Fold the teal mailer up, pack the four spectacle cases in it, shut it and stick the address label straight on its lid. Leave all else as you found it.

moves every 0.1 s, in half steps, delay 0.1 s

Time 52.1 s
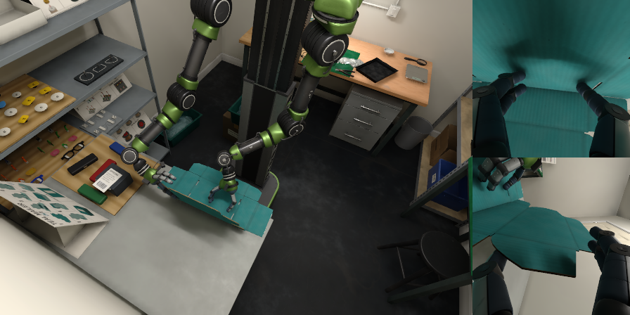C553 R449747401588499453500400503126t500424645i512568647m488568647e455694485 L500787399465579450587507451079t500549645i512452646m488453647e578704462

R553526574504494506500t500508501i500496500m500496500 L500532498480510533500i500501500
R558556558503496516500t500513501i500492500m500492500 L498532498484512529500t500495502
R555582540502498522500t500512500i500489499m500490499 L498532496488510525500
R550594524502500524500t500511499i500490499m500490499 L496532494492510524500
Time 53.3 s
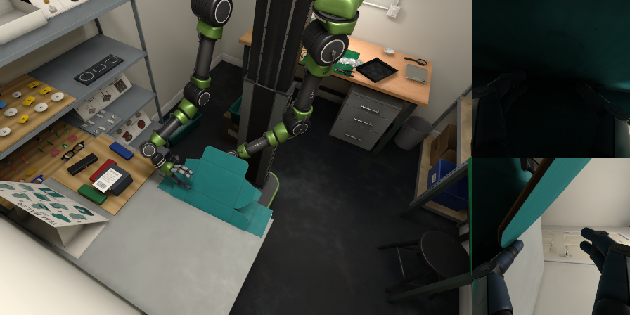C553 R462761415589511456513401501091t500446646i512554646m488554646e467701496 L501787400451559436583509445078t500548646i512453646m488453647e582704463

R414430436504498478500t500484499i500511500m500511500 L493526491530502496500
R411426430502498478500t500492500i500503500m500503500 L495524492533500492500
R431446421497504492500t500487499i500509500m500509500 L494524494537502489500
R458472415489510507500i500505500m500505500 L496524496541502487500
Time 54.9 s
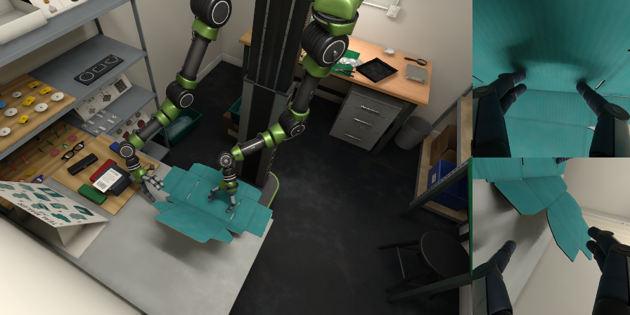C553 R422765403572530437541409504112t500434645i512564647m488564647e450692486 L500787399465585460582506443079t500550646i512453646m488453647e578704461

L509526511512498507500
Lt500491500
hold
Lt500491500
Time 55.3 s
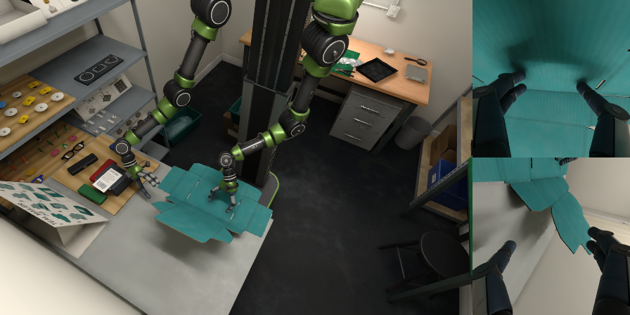C553 R421765404572530437542409504112t500434645i512564647m488564647e449692487 L500787399465585460582507443079t500549645i512453646m488453647e578704461

R504504500502498502500t500505500i500496500m500496500
R514524503508488507500t500512500i500488500m500488500 Lt500491501
R528550504515476513500t500512500
R540570505521468520500t500512500i500488500m500489500 Lt500490501
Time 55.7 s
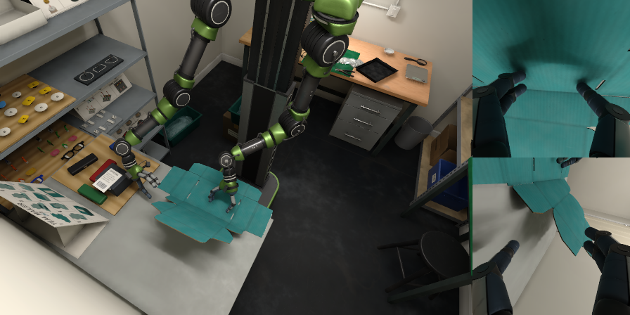C553 R423768404574534442544410503093t500444645i512555647m488555647e447691485 L500787399465585460582507443079t500549645i512453646m488453647e578704461

R546578505523464522500t500512500i500488500m500488500
R556570500521468521500t500512500i500488500m500488500
R565556495517474517500t500512500i500488500m500488500
R573530493511486513500t500512500i500488500m500488500
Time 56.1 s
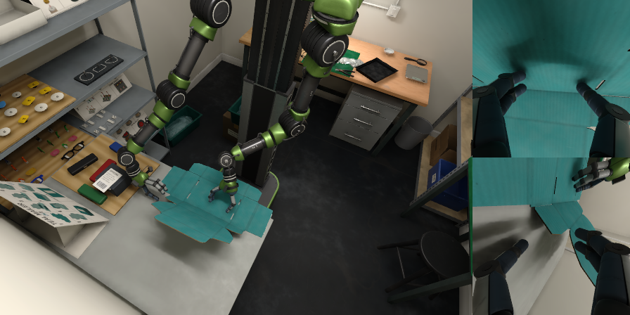C553 R432781405579548461553415502062t500460645i512539647m488540647e445685475 L500787399465585460582507443079t500549645i512453646m488453647e578704461

R573504495506498506500t500512500i500488500m500488500 Lt500489501
R572482507504510502500t500511500i500488500m500488500
R566464525502520502500t500506499i500496499m500496499
R562456536503524508500t500503500i500496500m500496500
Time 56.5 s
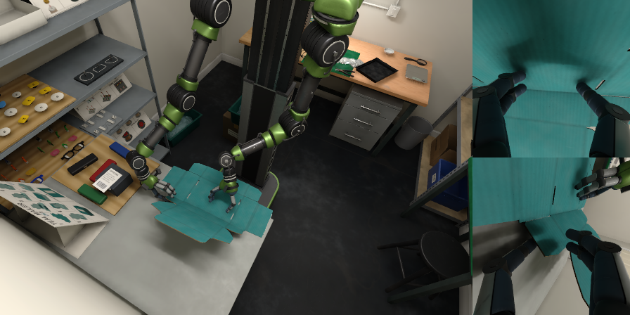C553 R442779405575552459556417497040t500471645i512529646m488529646e458695484 L500787399465585460582507443078t500549645i512453646m488453647e578704461

R560458534509522521500t500506499i500495499m500495499
R558466526512518531500t500515496i500488498m500488498
R567472517514514533500t500521493i500485496m500485496 Lt500489501
R576480507514510531500t500498501i500502501m500501501
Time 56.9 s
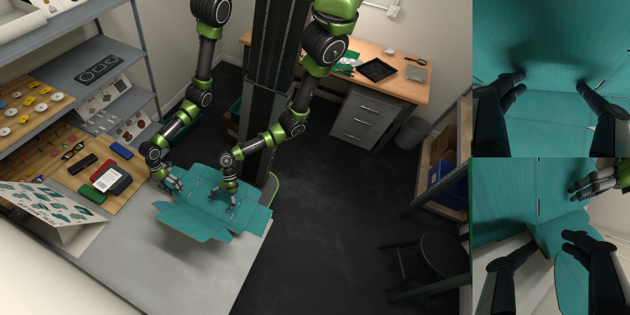C553 R450774409564563456565425487019t500482642i512519645m488519645e474702499 L500787399465585460582507443078t500548645i512453646m488453647e578704461

R591490492512506523500t500490503
R598504477513504517500t500485504
R591518454511502511500t500491503
R574530441510502507500t500494502m500502500
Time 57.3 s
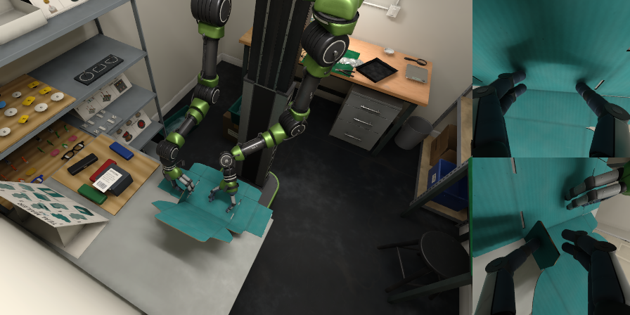C553 R466775405554574460573435479038t500470646i512525647m488525647e480703503 L500787399465585460582507443078t500548645i512453646m488453647e578704461

R551534437506502504500t500498501 Lt500489502
R525526456
R496490502498500500500t500502499
R471452546496498498500t500503499 Lt500490501
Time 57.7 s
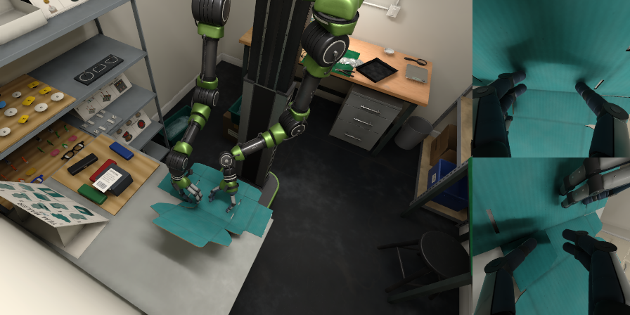C553 R470778399553575461574437478040t500469647i512525647m488526647e479702496 L500787399465585460582507443077t500547646i512453646m488453647e578704461

R449418569494498494500t500503499
R443412566492498493500t500503499
R457432545
Rt500502500 Lt500491500
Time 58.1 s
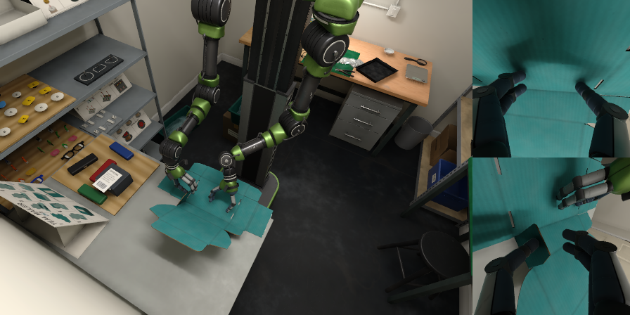C553 R462766409555573459572434480036t500472645i512525647m488526647e481704506 L500787399465585460582506443077t500548646i512453646m488453647e578704461

hold
L507526511
hold
hold
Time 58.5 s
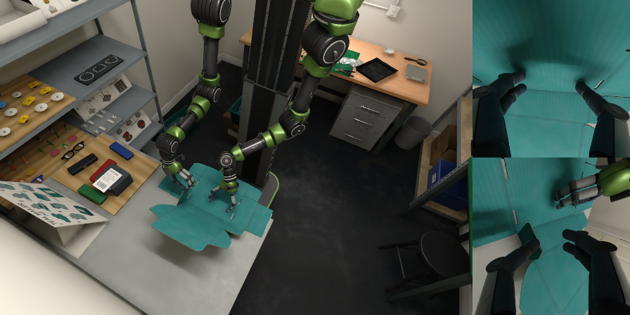C553 R461764410555572459572433481035t500473646i512525647m488526647e481704506 L500787399465585460582507443077t500548646i512453646m488453647e578704461

R522510536502514496500t500499500i500501500m500501500 L505526510518496501500
R545522571505530492500t500498500i500502500m500502500 L503526508524494496500
R565532603507542488500 L502528506529492492500
R572534613507546486500t500498500i500502500m500502500 L502528506531492490500
R574534615505546486500 L502528506531492488500t500492500
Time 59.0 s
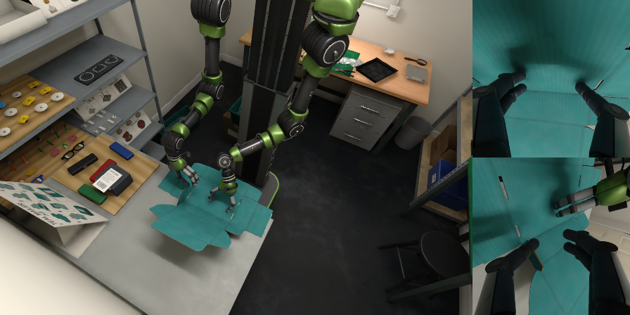C553 R467767420552571452566431469038t500472646i512527647m488527647e488704521 L500787399471589465583506445077t500547645i512453646m488453647e574704459

R576534614505546486500t500498500i500502500m500502500 L502530504531492488500
R576534614507548486500 L502530504531492488500t500492501
R574534613507548486500t500498500i500502500m500502500 L502530504531492488500i500500501
R574536613507548484500 L502532504531490488500
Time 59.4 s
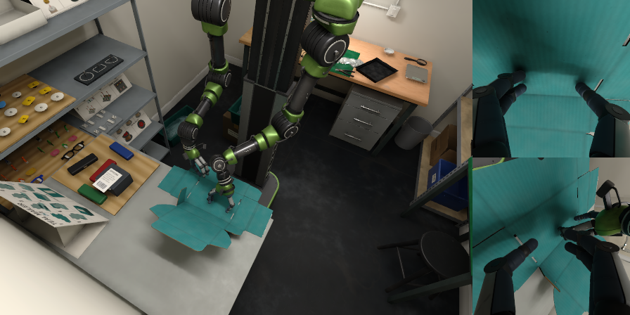C553 R479773437543569442550429451042t500470646i512529647m488529647e495700541 L499787398480595475585504448077t500548645i512453646m488453647e566702455

R572536609507546484500i500502500 L502532504529490486500t500492501
R564536589505546484500t500499500m500501500 L504532504529490486500
R552536566505548486500t500499500m500501500 L504534504527492488500i500500502
R540536537505548486500 L504532504521492491500
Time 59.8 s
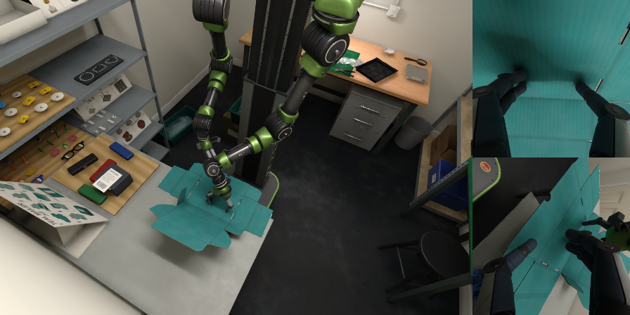C553 R491778453532568435531427439045t500469646i512531647m488530647e492694557 L499787397490599486587502451077t500547645i512453646m488453647e558700450

R529536518507548486500t500499500i500501500m500501500 Lt500493502
R522536500507548484500m500501500 L506532506
R517536487507548484500t500499500i500501500m500501500 L508532507i500499502
R516536479507548484500m500501500
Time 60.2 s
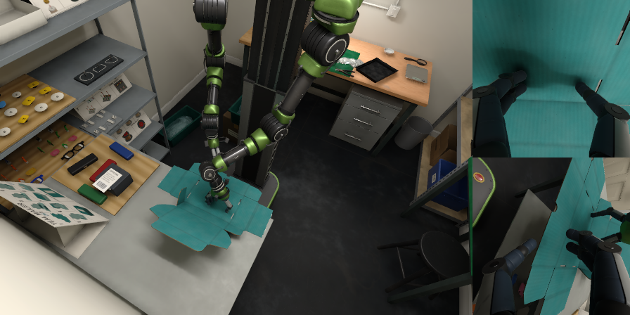C553 R495784456520569430508428431046t500468646i512531647m488531647e484694559 L498787397494600492588501452077t500548646i512454646m488453647e556699448

R512534471507546486500t500499500i500501500m500501500 Lt500493501
R512534469507546486500m500501500 Li500498502
R508532467507546486500 Lt500494501
R501524458505540488500
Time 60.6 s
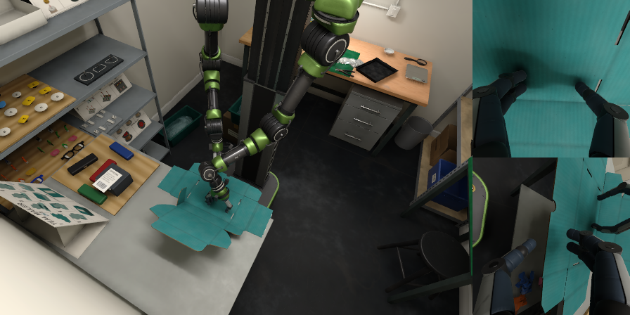C553 R497789452507570429485430430048t500467646i512532647m488532647e479696553 L498787397494600492588501452077t500547646i512454646m488453647e556699448

R494506449505532490500
R489474453503518492500
R489448463501506492500 Lt500495501
R492450477
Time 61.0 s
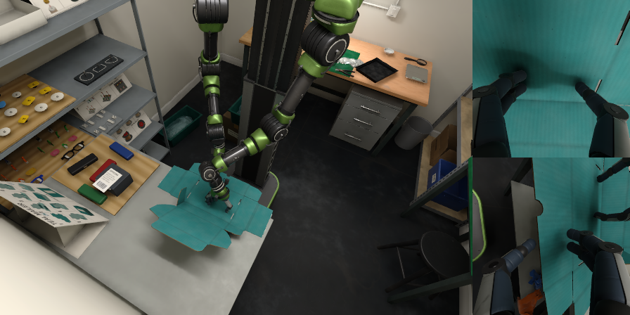C553 R496788445499571430469433433049t500466646i512532647m488532647e481698548 L498787397494600492588501452077t500547646i512454647m488453647e556699448

hold
Li500497501
Lt500495500
Rt500504499 Lt500496500
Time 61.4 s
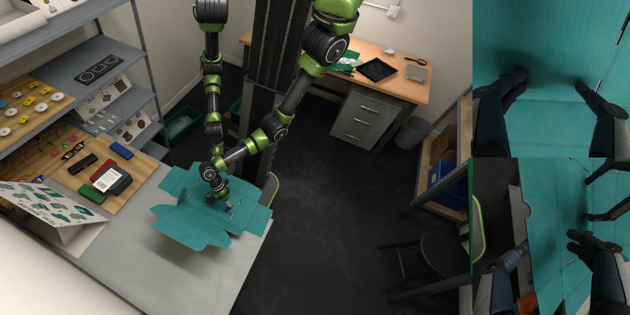C553 R495784444500571430469433433052t500463646i512532647m488532647e482698549 L498787397494600492588501452077t500547646i512454647m488453647e556699448

Rt500505499
R498494494t500502499i500499500
R497472490498498496500t500507499i500495499m500495499 Lt500496501
R491448483496494494500t500514497i500490498m500490498 Li500496502
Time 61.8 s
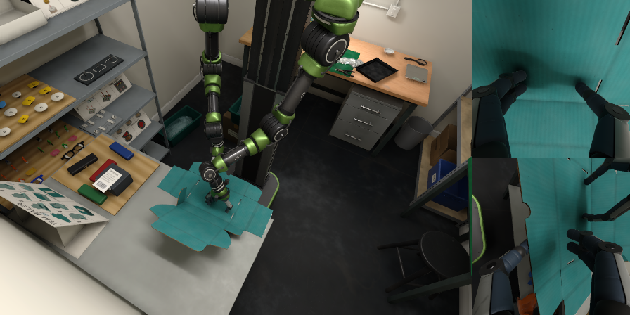C553 R495784444500571429469433433052t500462645i512532647m488532647e482698550 L498788397494600492588502452077t500547645i512453646m488453647e556699448

R484434471495492490500t500522494i500485496m500485496
R477434456495490490500t500523493i500486496m500486496
R472444440495490490500t500518495 Lt500497502
R467456429t500509498i500498500m500498500
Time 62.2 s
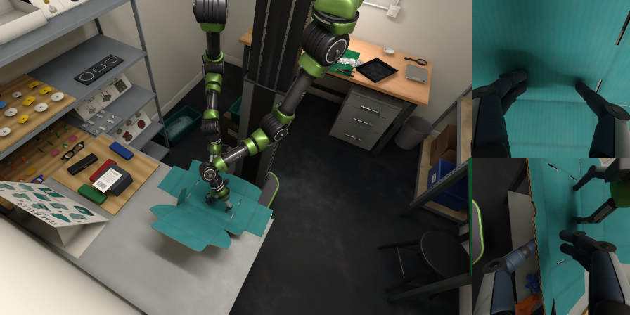C553 R492774439508569428468433433019t500479641i512516642m488516642e487698549 L498787397493600492588502453077t500547645i512454647m488453647e556699448

R461474423t500493504i500510504m500510504
R457488421498498498500t500490505
R457504425t500491505m500508503 Li500495501
R458514437502500500500t500491503i500507501m500507501
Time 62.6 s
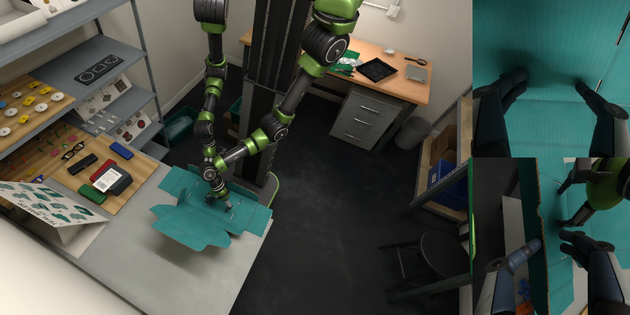C553 R486770428511568427468433433036t500471646i512524646m488525646e489701539 L498787397494600492588502453077t500547646i512454647m488453647e556699448

R464506471514506503500t500484500i500514500m500513500 Lt500498501
R470492504528512504500t500493500i500505500m500504500
R475488516540514503500t500488499i500509500m500509500 Li500494500
R477490506544512501500t500484498i500514500m500514500
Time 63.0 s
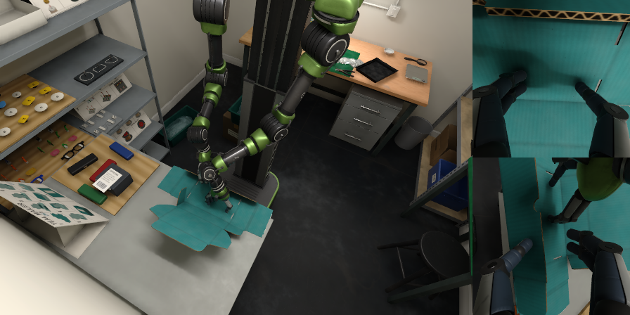C553 R482770427507576435465441427058t500458647i512533646m488533647e489703532 L498787397494600492588502453077t500547646i512454647m488453647e556699448

R484496497536508501500t500475496i500522500m500523500
Rt500477496i500519500m500519500 Lt500499500
Rt500485497
hold
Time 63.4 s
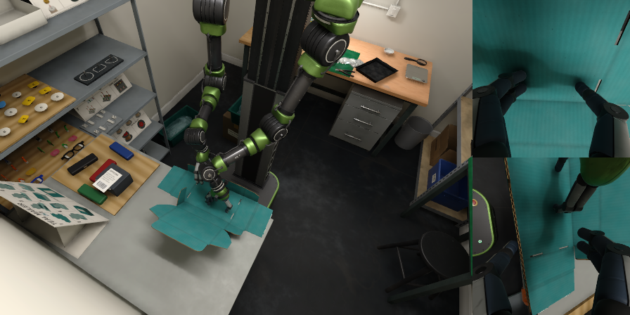C553 R480770427506584447462452421104t500432643i512554647m488554647e487704526 L498788397495600492588501453077t500547645i512453646m488453647e556699448

Rt500501501
Rt500505502
Rt500508503 Lt500499501i500494502
Rt500510503 Lt500500501
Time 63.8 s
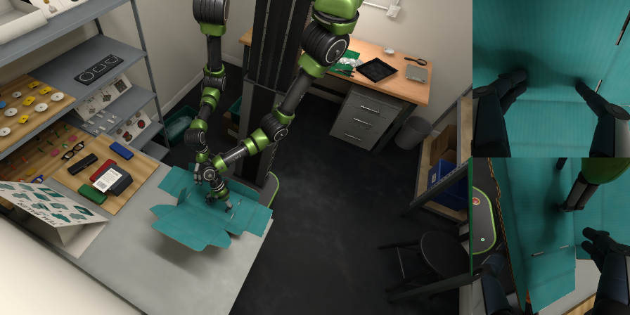C553 R480770427505585447462453420109t500429643i512556647m488556647e487704525 L498788397494600492588502453077t500547645i512453646m488453647e556699448

Rt500511502
Rt500511502 Li500493502
Rt500510501 Lt500500502
Rt500510501
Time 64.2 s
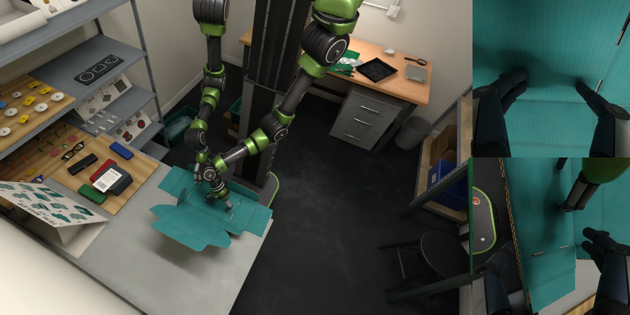C553 R480770427505585447462453420101t500438645i512556647m488556647e487704525 L498788397494600493588502453077t500548645i512454647m488453647e556699448

Li500492501
Rt500507501
R495510492508502499500t500497502i500509500m500509500 L510532507504496504500t500500501
R487524481522504498500t500493502i500510500m500510500 L510528507507496509500
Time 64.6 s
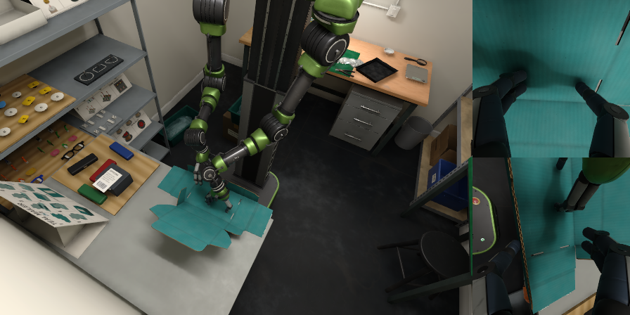C553 R480770427505585448462453420098t500442646i512558647m488558647e487704525 L498787397494600492588502453077t500548646i512454647m488453647e556699448

R482538473534506498500t500494501i500506500m500506500 L510526507507496513500
R480552471542506499500t500488500i500510500m500510500 Li500493500
R485560479542504499500t500491500i500508500 L510526507507498511500t500500501i500502499
R496570496536504499500t500491499i500507500m500508500 Li500505499
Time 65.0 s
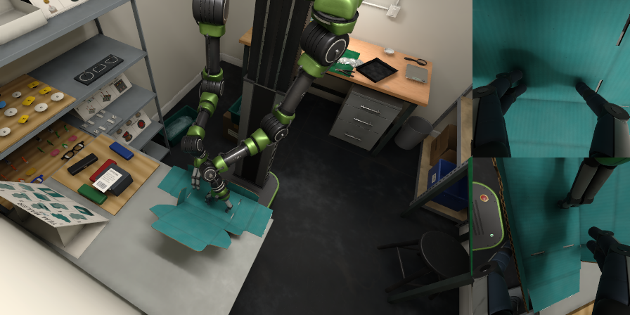C553 R477776424505592462459468415124t500428646i512569647m488569647e484704510 L498787397492599493589504454081t500548646i512446648m488453647e557700449

R505570510526502498500i500503500 Li500506499
R511564521m500501500
R511556521
R509550519 Lt500501501
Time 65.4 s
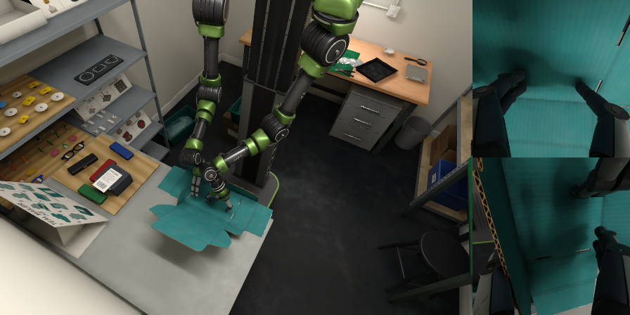C553 R477786426506597475458480411126t500422645i512574647m488574647e483704504 L498787397492599493589504454078t500548646i512452646m488453647e557699449

R507540513t500501501
Rt500502501
hold
R502506500502500500500t500502500
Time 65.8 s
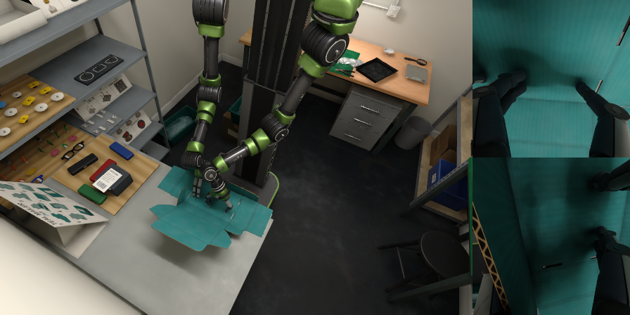C553 R478792428506597475458480412126t500423646i512574647m488576646e483704505 L498787397492599493589504454078t500548645i512452646m488453647e557699449

Rt500502500m500497501
Rt500501499
Rt500501499m500496501
R500506498m500495502 L516504505i500501500m500501500
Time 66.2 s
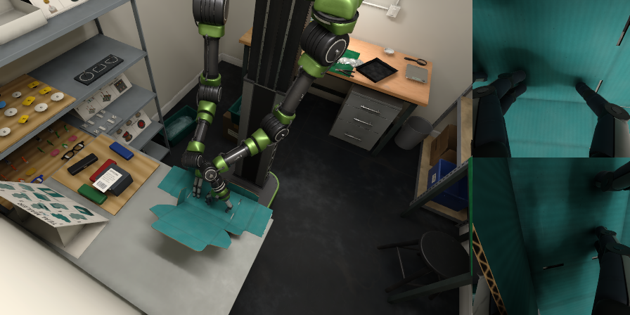C553 R478792428505597475458480412126t500426645i512574647m488576645e483704505 L498787397492599493589504454078t500548645i512452646m488453647e557699449

R502508498 L528466498507500509500
R502510500502500500500t500499500 L551442484511502517500t500495500i500505500m500505500
R502512500m500494503 L569436459514506529500t500497499i500505500
R502514504502500500500i500499500m500493503 L588452444515510537500t500490499i500505500m500505500
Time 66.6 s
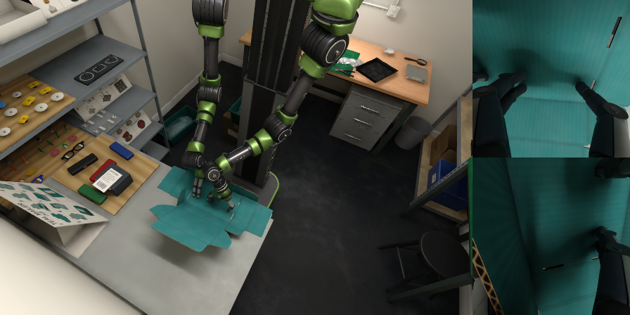C553 R478793427505597474458479412126t500425645i512575647m488577645e483704505 L503782396488599496588509454073t500546646i512455646m488455647e566702452

R502514502502500498500m500492503 L601470435517512543500t500495500i500505500m500505500
R502516502502500498500m500491504 L605482429519514545500t500489500i500512500m500511500
R502514502i500498500m500490504 L604486425519514547500t500494500i500506500m500506500
Rm500489504 L595492427519514547500t500498500i500502500m500502500
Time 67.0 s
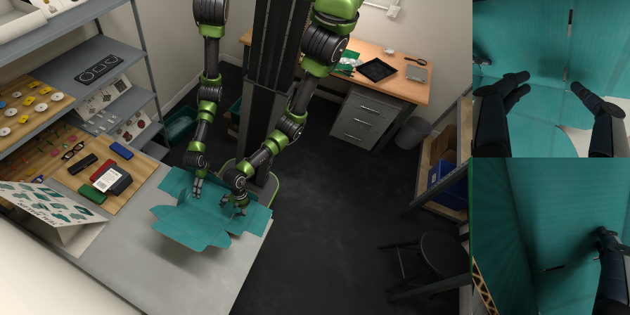C553 R478793427504596472458476412126t500425645i512575646m488578645e483704506 L519777384463592511578537450053t500535646i512465647m488465647e577704455

Ri500497501m500488505 L579500427517514547500t500495500i500505500m500505500
Rm500487505 L561510430517514545500t500495500
L539518431517512545500t500495500m500505500
Rm500486505 L523524431517512545500t500495500i500505500m500505500
